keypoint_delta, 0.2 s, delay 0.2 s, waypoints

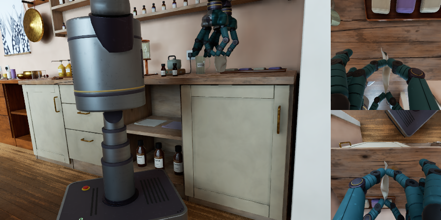R 303 -58 1410, 3 100 5, -86 -1 51, 0, tips 0 -16 233, 37 124 232, 0 10 234, -37 139 227. L 402 -54 1568, 0 100 0, 85 0 -52, 0, tips 0 18 231, 37 -124 232, 0 -7 229, -37 -124 232. Camera 992, -1 20 98, 100 5 0

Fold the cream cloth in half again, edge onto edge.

R496498507501499495493499499t500531484i500500500m500457476r500504498 L496492510499500499499500499t500475488i500500500m500530484r500500501
